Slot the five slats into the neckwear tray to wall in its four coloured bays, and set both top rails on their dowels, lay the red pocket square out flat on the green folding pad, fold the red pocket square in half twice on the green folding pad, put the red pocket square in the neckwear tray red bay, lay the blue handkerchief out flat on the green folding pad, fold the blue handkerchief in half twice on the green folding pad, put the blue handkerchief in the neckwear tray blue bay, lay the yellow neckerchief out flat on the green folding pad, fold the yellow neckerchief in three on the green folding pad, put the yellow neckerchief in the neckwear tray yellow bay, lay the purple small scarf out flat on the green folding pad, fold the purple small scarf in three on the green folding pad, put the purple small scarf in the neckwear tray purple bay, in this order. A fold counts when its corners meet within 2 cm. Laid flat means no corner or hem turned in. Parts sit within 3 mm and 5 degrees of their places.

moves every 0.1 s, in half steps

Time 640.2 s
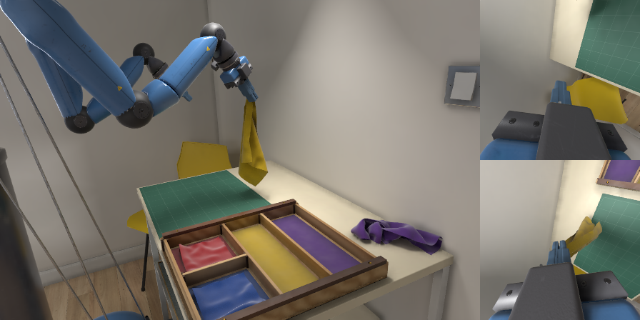C518 R508537517547584527445552434002e428530455 L448540570559576525430564470000e358545526

R457502499516516509500
R457502499516516509500
R459502501516516509500
R459502501516516506500
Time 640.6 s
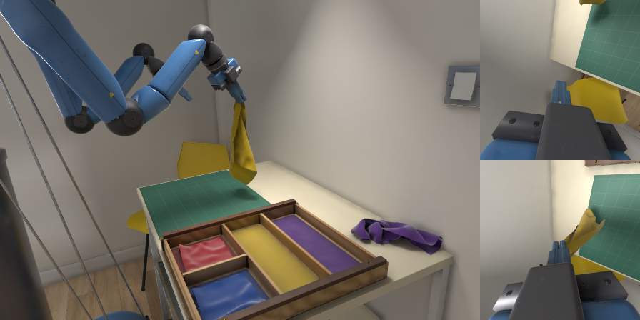C518 R497537516545583532433556451002e423534452 L448540570559576525430564470000e358545526

R460502499516518506500
R463504496516518509500
R466508493515516511500
R466510490515516511500
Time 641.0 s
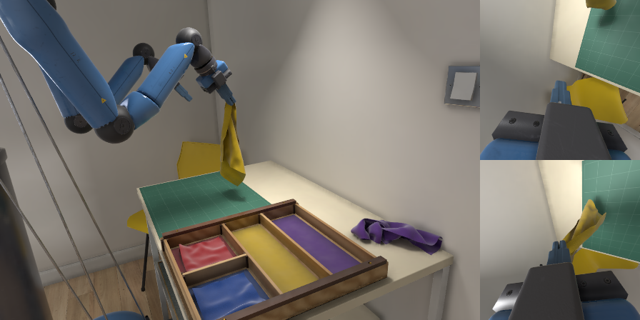C518 R489538516545582536424556467002e417537449 L448540570559576525430564470000e358545526

R467510489513518512500
R470510489512518511500
R470512489512518511500
R470512489513518512500
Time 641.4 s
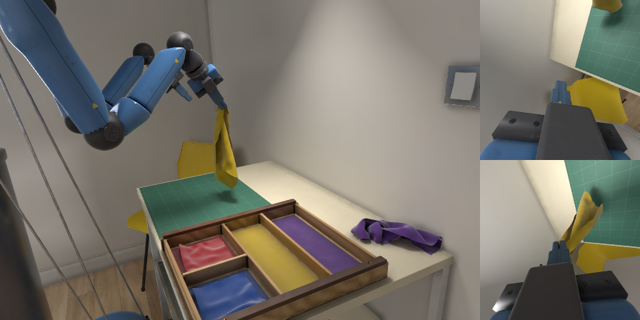C518 R482541513543582538416552484002e412540444 L448540570559576525430564470000e358545526

R470510489513518512500
R470510489513518509500
R474508490510516509500
R478506491509512508500
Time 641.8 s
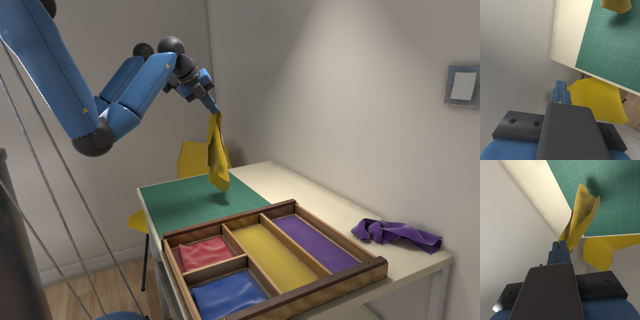C518 R476543511542581540411546500002e407542440 L448540570559576525430564470000e358545526

R483506495507510507500
R487504496506506505500
hold
R499500499500502500500
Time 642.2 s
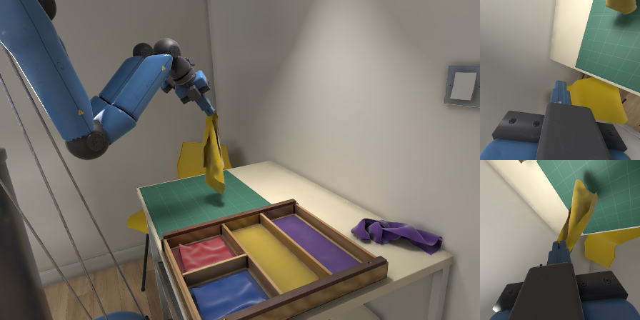C518 R473544510541581542410542506002e405543437 L448540570559576525430564470000e358545526

hold
hold
hold
hold
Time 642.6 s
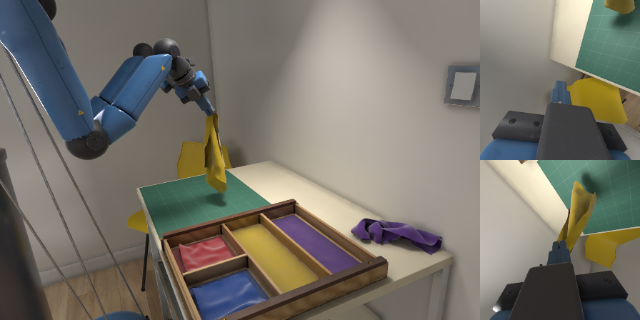C518 R473544510541581541410542507002e405543438 L448540570559576525430564470000e358545526

hold
hold
hold
hold
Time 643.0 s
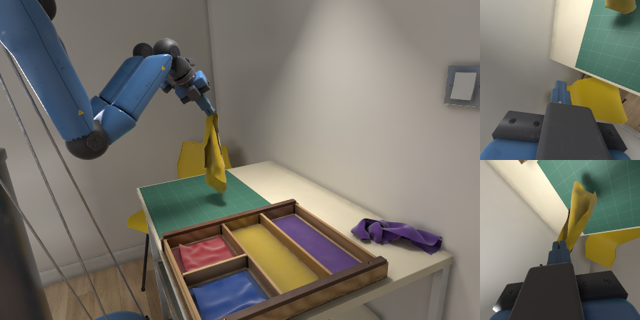C518 R473544510541581541410542507002e405543438 L448540570559576525430564470000e358545526

hold
hold
hold
hold
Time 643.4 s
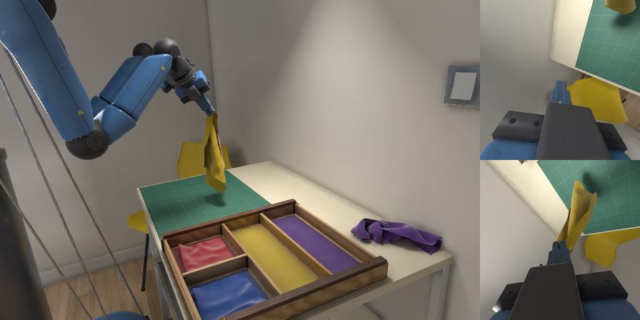C518 R473544510541581541410542507002e405543438 L448540570559576525430564470000e358545526

hold
hold
hold
R500500500499496499500 L498504496497500500500
R500498500496492496500 L500512492492502500500
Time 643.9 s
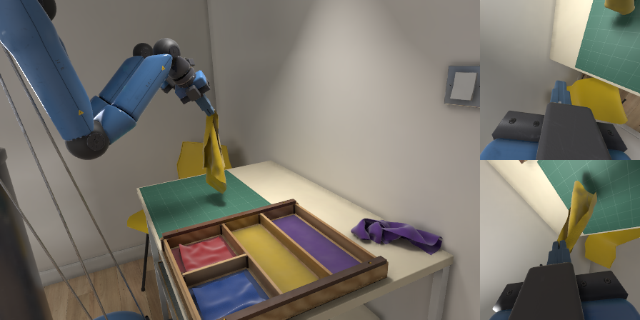C518 R473544510541581541410543506002e405543438 L448540570559577525430564469000e358545526

R500498500493488493500 L499518489486504501500
R500498500491484492500 L499522486485506502500
R500498500490480491500 L499526483483506501500
R500496500488480489500 L499526480480506501500
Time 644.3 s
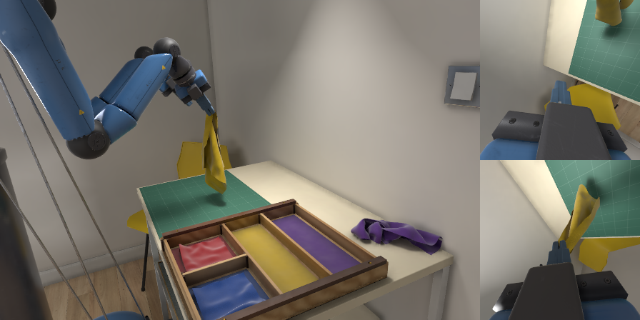C518 R473544510541581541413548492002e405543438 L448545567559579513428560465000e357545526

R501496499488480489500 L496526480479506502500
R501496499488480489500 L496528480479506502500
R501498499488480489500 L498530482479506502500
R500498500488480489500 L499528483482506502540
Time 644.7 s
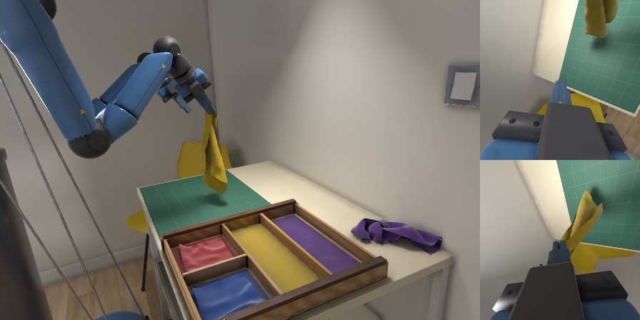C518 R473543510542582540420554474002e406543439 L447551562558581498425552459000e356545526

R500496500488480489500 L498526482482506502540
R501496499490480491500 L498526482480506501540
R501496499490480491500 L498526482480506501540
R500498500488480489500 L499526480479508502540
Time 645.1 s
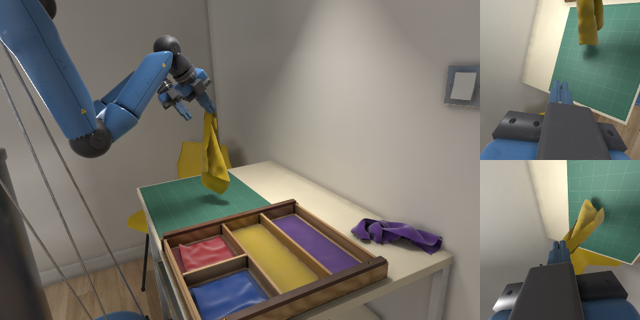C518 R473542510542582539429557458002e406543439 L447557558557581483423545456010e355545526

R500498500488480489500 L499526480479508502540
R501496499488478489500 L498524482482506502500
R501496499488478489500 L498526482482506502500
R500496500488480489500 L499526480479506502500
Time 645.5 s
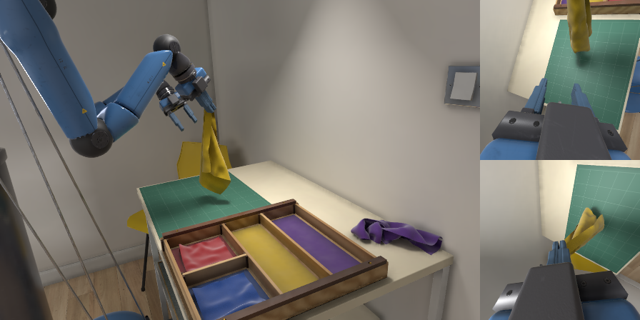C518 R474542510542582539442557442002e406543440 L447563554554578468419537454050e356545527

R501496501490480488500 L498524482479506502500
R501496501488480489500 L496524483480506501500
R500496500488480489500 L498524482480506501500
R501496499490480491500 L498524482482506502500
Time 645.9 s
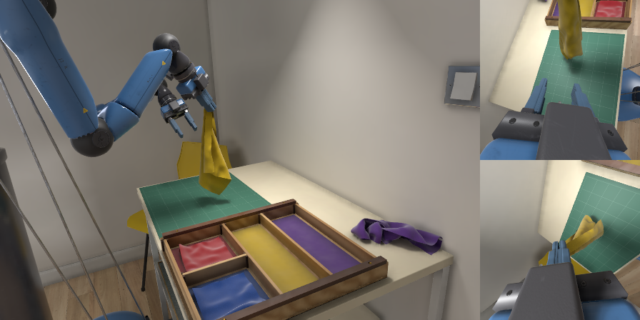C518 R474541510543582538455556430002e407542440 L446568551551573455417529452050e356545528

R501498499490480491500 L499522483482506502500
R501498499488480489500 L499522483479506502500
R500496500488480489500 L496524483479506502500
R500496500488480489500 L496524483482506502500
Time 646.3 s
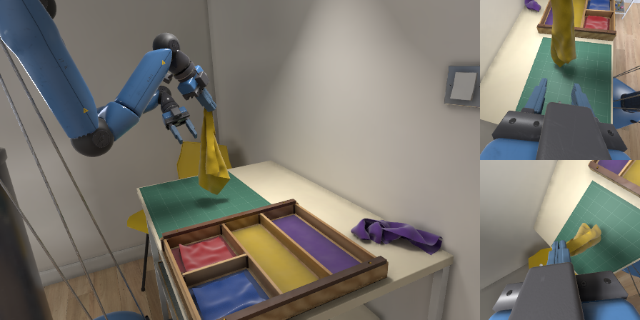C518 R474541510544582538473552419002e407542440 L446574546547565441414519453050e358545530

R500496500488480489500 L496524483482506502500
R500496500488480489500 L498524482480508501500
R500496500488480489500 L498524482480508501500
R501498499488480489500 L498524482479506502500
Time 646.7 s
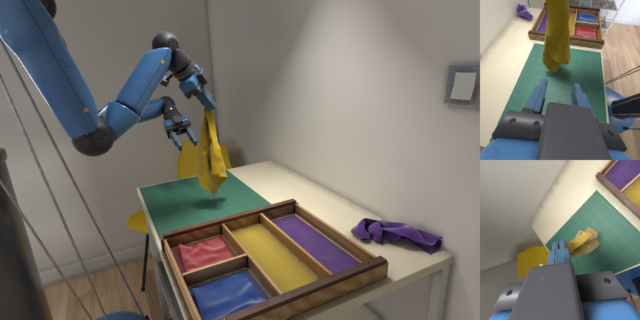C518 R474540510545581537491545411002e407542441 L445580542543556429411511455050e360544532

R501498499488480489500 L496524483480506504500
R500498500490480491500 L498522485482506502500
R500496500490482491500 L499520486483504501500
R503498500491484492500 L498516487486504501500
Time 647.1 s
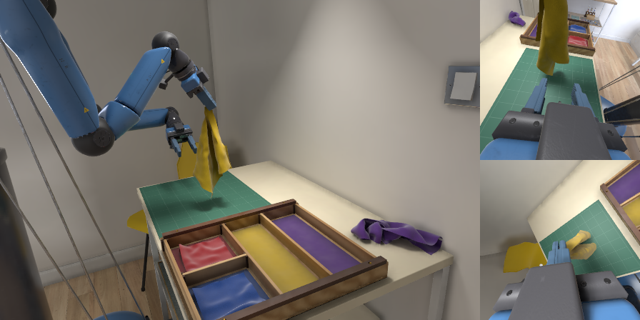C518 R474540510545581537506539408002e407542441 L445584539539547421409504458050e363543534

R500498500494488495500 L498510490490504502500
R500498500496492496500 L498508493493502502500
hold
hold
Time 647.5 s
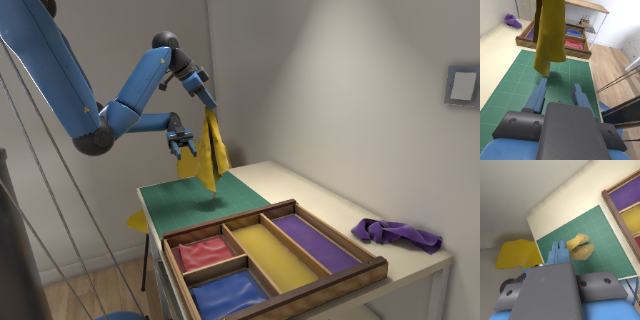C518 R475539510546581537515534407002e407542441 L445587537537541417409500459050e364543536

hold
hold
hold
hold
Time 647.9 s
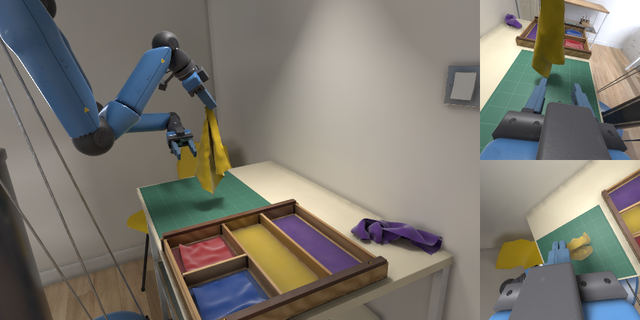C518 R475539510546581537515534407002e407542441 L445587537537541417409500459050e364543536

hold
hold
hold
hold
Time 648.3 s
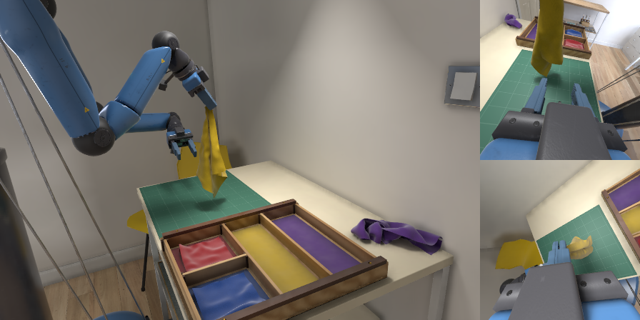C518 R475539510546581537515534407002e407542441 L445587537537541417409500459050e364543536

hold
hold
hold
hold
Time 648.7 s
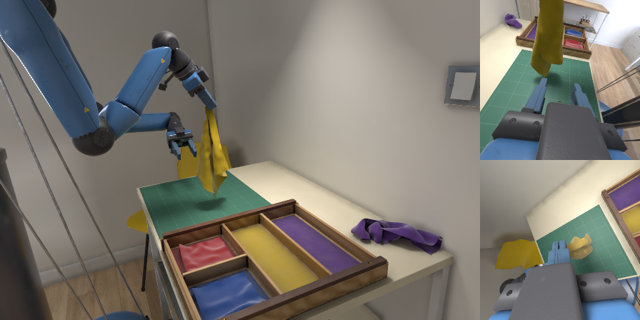C518 R475539510546581537515534407002e407542441 L445587537537541417409500459050e364543536

hold
hold
hold
hold
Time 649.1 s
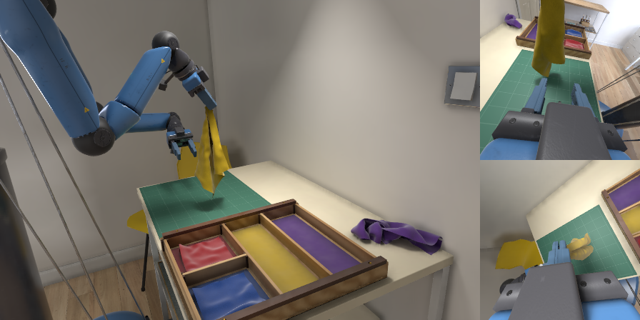C518 R475539510546581537515534407002e407542441 L445587537537541417409500459050e364543536

hold
hold
hold
hold
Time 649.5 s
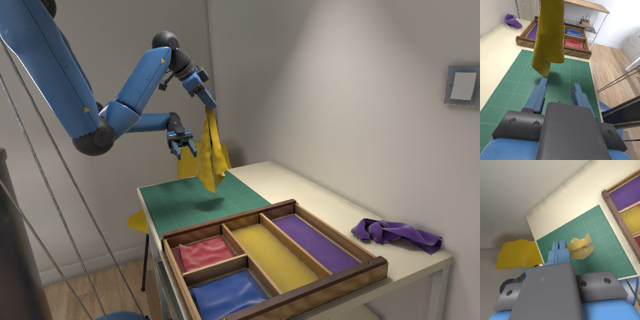C518 R475539510546581537515534407002e407542441 L445587537537541417409500459050e364543536

hold
hold
hold
hold
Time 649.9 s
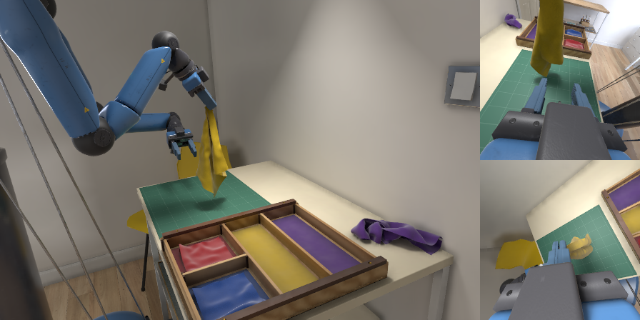C518 R475539510546581537515534407002e407542441 L445587537537541417409500459050e364543536

hold
hold
hold
R499500501497496497500
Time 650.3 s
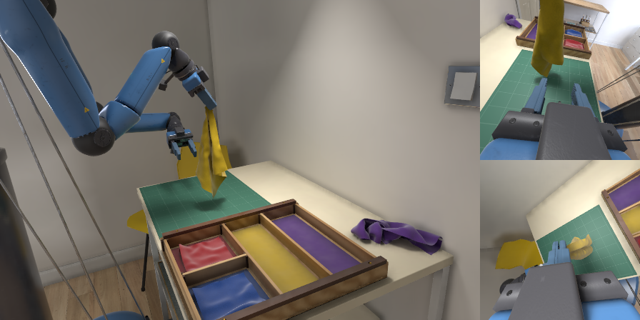C518 R475539510546581537515534407002e407542441 L445587537537541417409500459050e364543536

R497500500496492496500
R496498502491488495500
R496498502490484493500
R494500503488482492500
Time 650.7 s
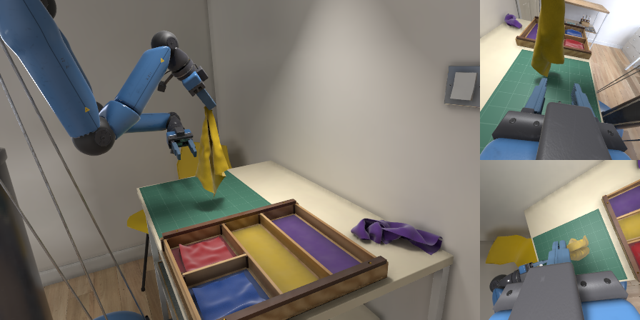C518 R474539510546581536526527407002e407542441 L445587537537541417409500459050e364543536

R494500503488482492500
R494500503488482492500
R494500503487482491500
R494500503487480491500
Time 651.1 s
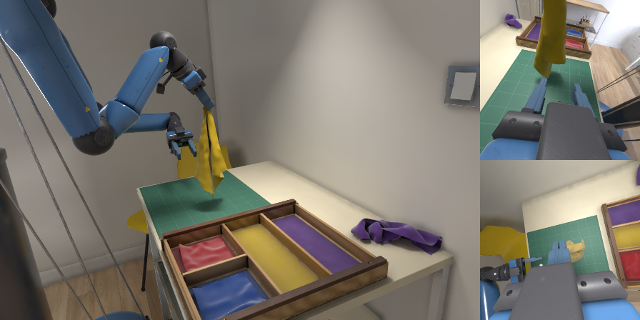C518 R473539511546582535541515410002e407542442 L445587537537541417409500459050e364543536

R494498503487480491500
R496498502488482492500
R496500502488482492500
R493500502487480491500
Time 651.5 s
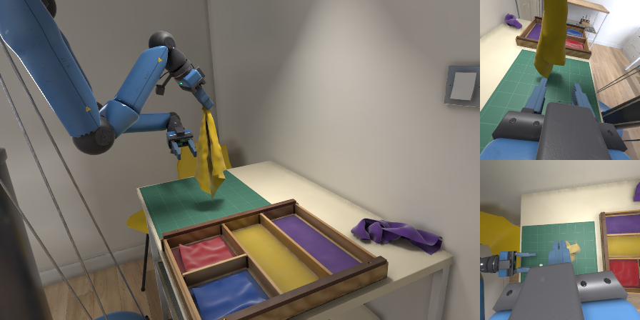C518 R472539511546582534552505415002e407542443 L445587537537541417409500459050e364543536

R493500502485480492500
R494498503485482492500
R494498503488482492500
R494500503488480492500
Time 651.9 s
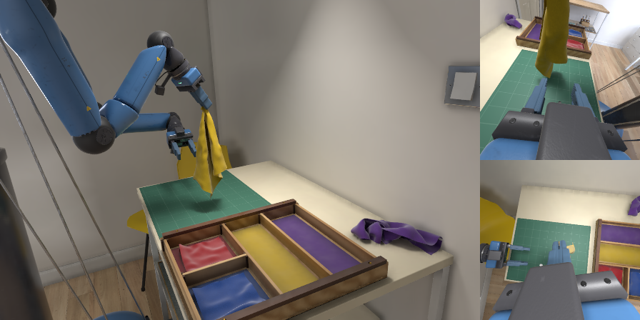C518 R470539512547582532566492425002e406542443 L445587537537541417409500459050e364543536

R496500502487480491500
R496498502487482491500
R494498503488482492500
R493500505488480492500
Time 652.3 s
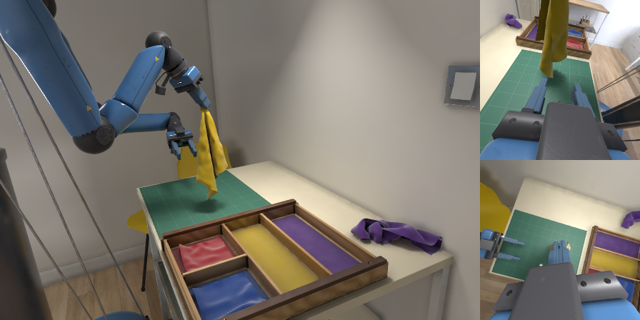C518 R469539513547582531575481437002e406542444 L445587537537541417409500459050e364543536

R494500503487480491500
R496500502487482491500
R496500502487482491500
R494500503487480491500
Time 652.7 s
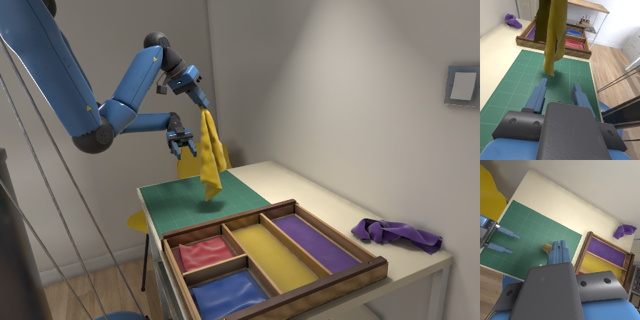C518 R469539513549582530581470449002e406542444 L445587537537541417409500459050e364543536

R493500505488480492500
R494500503488482492500
R496498502487482491500
R496498502487480491500
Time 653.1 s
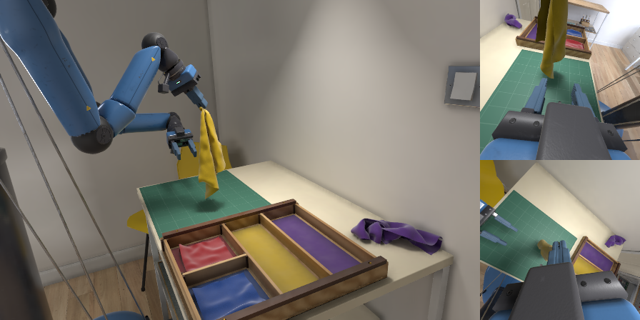C518 R467539514550582529585460467002e405542445 L445587537537541417409500459050e364543536

R494500503488480492500
R494500503488482492500
R494498503487482491500
R494498503487480491500
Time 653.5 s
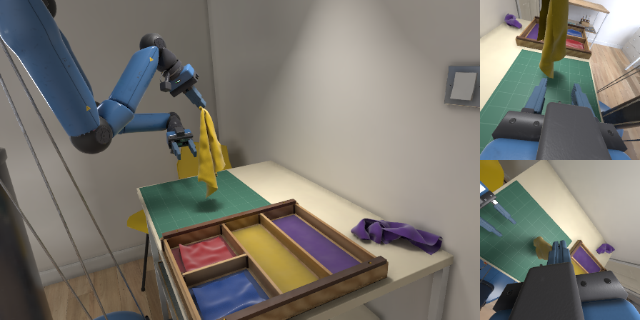C518 R466539515551581529586453482002e404542445 L445587537537541417409500459050e364543536

R494500503488482492500
R496500502490484493500
R496498502490486493500
R497498500493490496500
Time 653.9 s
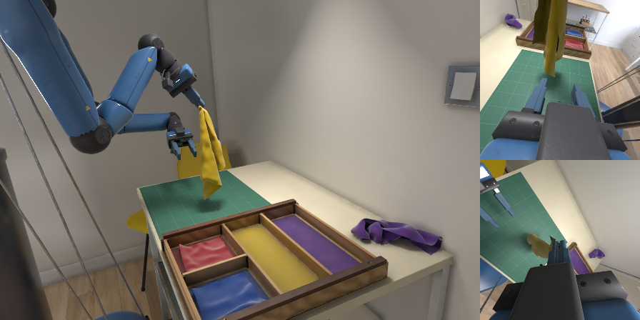C518 R465539515552581528584447498002e404542445 L445587537537541417409500459050e364543536

R499500501494492497500
hold
hold
hold
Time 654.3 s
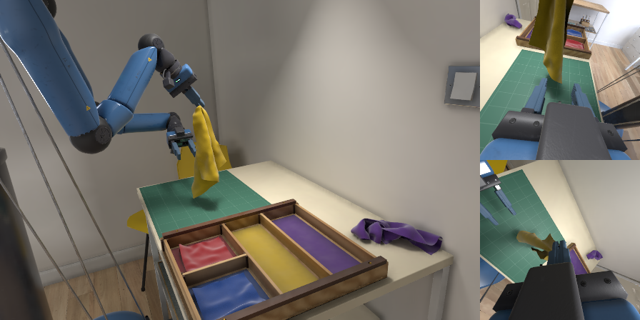C518 R465539515552581528584446501002e404542445 L445587537537541417409500459050e364543536

hold
hold
hold
hold
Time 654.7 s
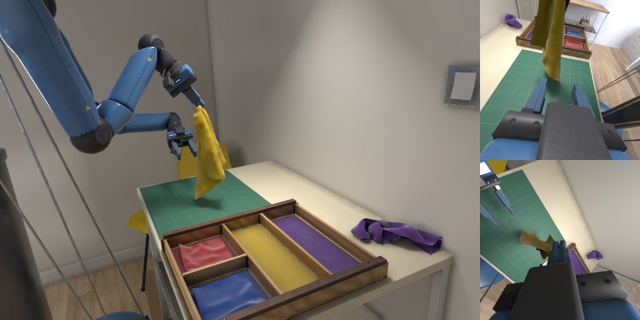C518 R465539515552581528584446501002e404542445 L445587537537541417409500459050e364543536

hold
hold
hold
hold
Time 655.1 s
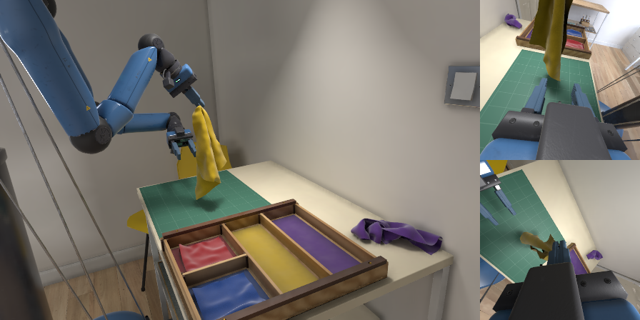C518 R465539515552581528584446501002e404542445 L445587537537541417409500459050e364543536

hold
hold
hold
hold
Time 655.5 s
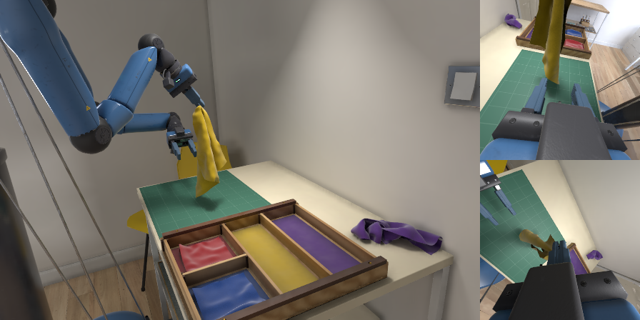C518 R465539515552581528584446501002e404542445 L445587537537541417409500459050e364543536

hold
hold
hold
hold
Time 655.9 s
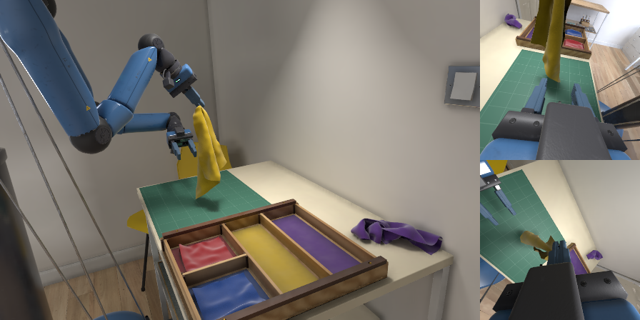C518 R465539515552581528584446501002e404542445 L445587537537541417409500459050e364543536

hold
hold
hold
hold
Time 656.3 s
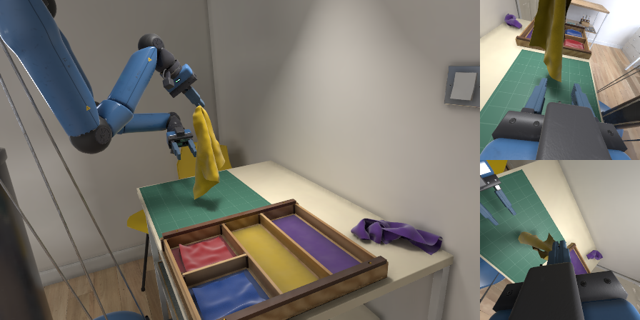C518 R465539515552581528584446501002e404542445 L445587537537541417409500459050e364543536

hold
hold
hold
hold
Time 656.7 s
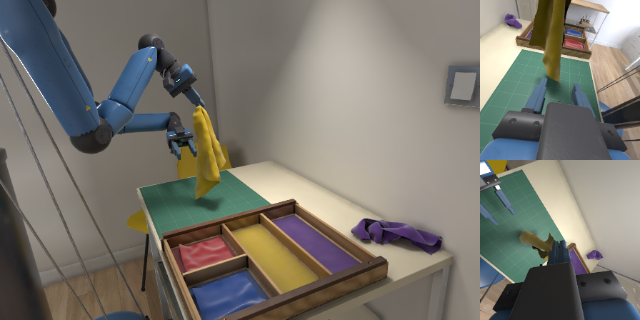C518 R465539515552581528584446501002e404542445 L445587537537541417409500459050e364543536

hold
hold
hold
hold
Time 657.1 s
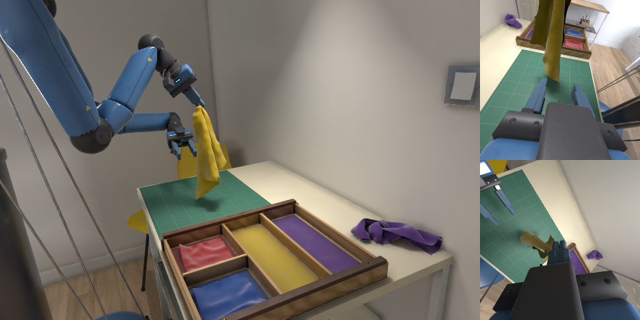C518 R465539515552581528584446501002e404542445 L445587537537541417409500459050e364543536

hold
hold
hold
hold
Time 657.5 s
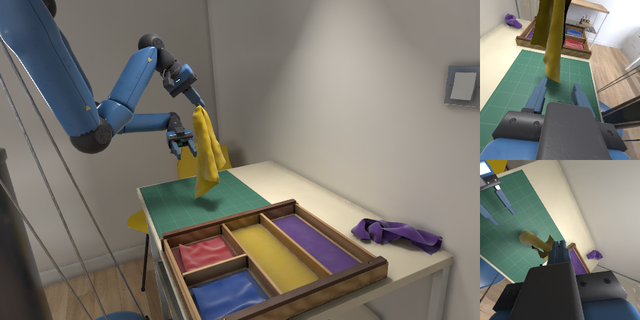C518 R465539515552581528584446501002e404542445 L445587537537541417409500459050e364543536

hold
hold
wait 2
R499498499499496499500
R497498497496492496500
